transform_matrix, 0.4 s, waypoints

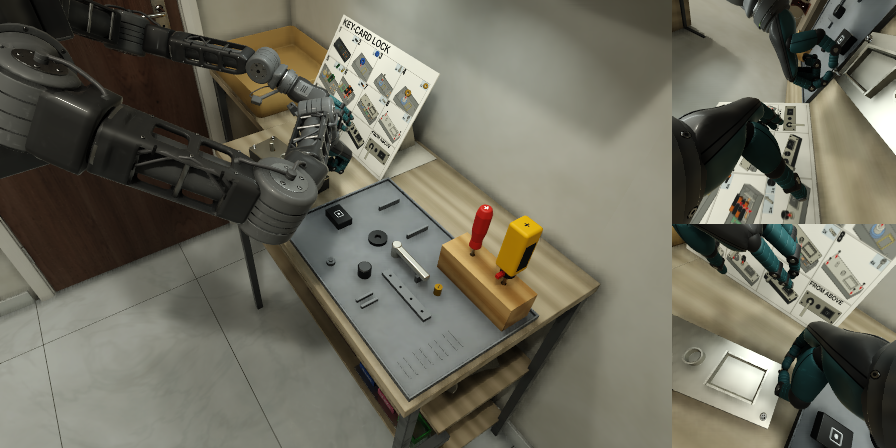R 543 -80 47, -30 14 -94, 95 12 -28, 0, tips 17 35 106, 19 53 108, 6 44 64, -10 42 57. L 638 47 96, 53 -8 -84, -26 93 -26, 96, tips 15 12 123, 21 -106 124, 4 -106 125, -13 -107 122. Base. Camera 93 -871 783, 37 60 -71, 85 -53 -1
right matrix: -0.076 0.952 -0.296 0.543 0.983 0.122 0.140 -0.080 0.169 -0.280 -0.945 0.047; gripper: 0.000; thumb: 0.017 0.035 0.106; index: 0.019 0.053 0.108; middle: 0.006 0.044 0.064; ring: -0.010 0.042 0.057
left matrix: -0.804 -0.265 0.532 0.638 -0.359 0.930 -0.080 0.047 -0.473 -0.256 -0.843 0.096; gripper: 0.096; thumb: 0.015 0.012 0.123; index: 0.021 -0.106 0.124; middle: 0.004 -0.106 0.125; ring: -0.013 -0.107 0.122
base: 0.000 0.000 0.000

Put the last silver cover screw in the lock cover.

right matrix: -0.065 0.925 -0.375 0.544 0.996 0.081 0.026 -0.078 0.054 -0.372 -0.927 0.042; thumb: 0.018 0.039 0.104; index: 0.020 0.049 0.106
left matrix: -0.804 -0.265 0.532 0.637 -0.359 0.930 -0.080 0.047 -0.473 -0.256 -0.843 0.096
